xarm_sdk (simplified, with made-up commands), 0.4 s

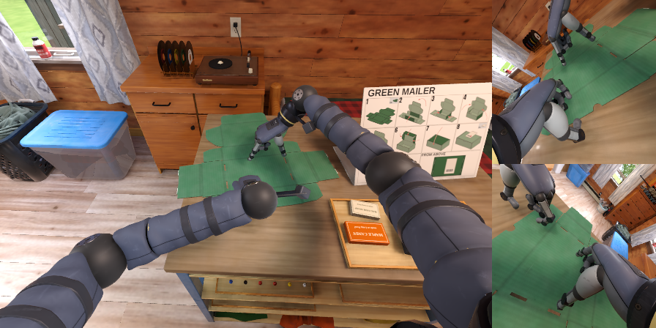R 643 -204 49, 0 -2 -100, 6 100 -2, 72, tips 15 -12 123, 15 106 124, 6 44 75, -10 40 67, -21 39 60. L 487 -118 26, 8 -1 -100, -99 6 -8, 29, tips 16 -17 107, 16 -78 108, 6 -43 74, -10 -40 66, -21 -39 59. Base. Head -13 46. Camera 129 -17 570, 68 -15 -72, -22 -98 0
right.set_servo_cartesian([643.4, -204.0, 48.8, -178.8, -0.2, 176.5])
right.set_gripper_position(636)
right.move_thumb(15.1, -12.3, 123.0)
right.move_index(15.4, 105.5, 123.8)
right.move_middle(5.9, 43.5, 74.7)
right.move_ring(-9.8, 40.5, 66.5)
right.move_little(-21.3, 38.8, 59.7)
left.set_servo_cartesian([486.7, -118.2, 26.2, -175.2, 0.0, -93.4])
left.set_gripper_position(258)
left.move_thumb(16.3, -16.5, 107.2)
left.move_index(16.1, -77.8, 107.6)
left.move_middle(6.1, -43.4, 74.0)
left.move_ring(-9.7, -40.2, 65.8)
left.move_little(-21.5, -39.2, 59.3)
base.move(0.0, 0.0, 0.0)
head.move(-12.5, 46.0)

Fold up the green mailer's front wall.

right.set_servo_cartesian([645.0, -203.3, 46.0, -178.6, -0.1, 176.5])
right.set_gripper_position(633)
right.move_thumb(14.9, -12.0, 123.1)
right.move_index(15.6, 105.7, 124.2)
right.move_middle(5.8, 43.2, 74.8)
right.move_ring(-9.8, 40.6, 66.5)
right.move_little(-21.5, 39.1, 59.3)
left.set_servo_cartesian([486.4, -118.3, 24.4, -175.2, 0.0, -93.4])
left.set_gripper_position(257)
left.move_thumb(16.3, -16.4, 107.1)
left.move_index(16.1, -78.0, 107.5)
left.move_middle(6.1, -43.0, 73.8)
left.move_ring(-9.7, -40.4, 65.8)
left.move_little(-20.5, -38.9, 59.2)
base.move(0.1, 0.0, 0.0)
